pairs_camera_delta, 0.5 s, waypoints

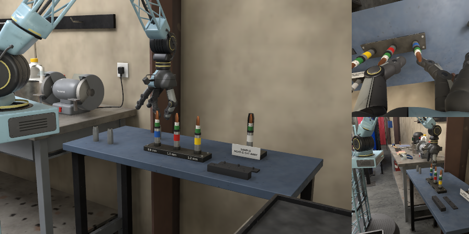R -51 -16 1496, -1 98 21, -69 -16 71, 25, tips 0 -23 176, 30 125 157, 0 26 180, -30 125 156. Camera 449, 0 -98 -20

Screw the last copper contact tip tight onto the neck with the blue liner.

position x=-25 y=-2 z=+6 rotation rx=+0.0 ry=+0.1 rz=-0.2 grip=-11 thumb thumb_x=+0 thumb_y=+6 thumb_z=+0 index index_x=+0 index_y=+0 index_z=+0 middle middle_x=+0 middle_y=-6 middle_z=-2
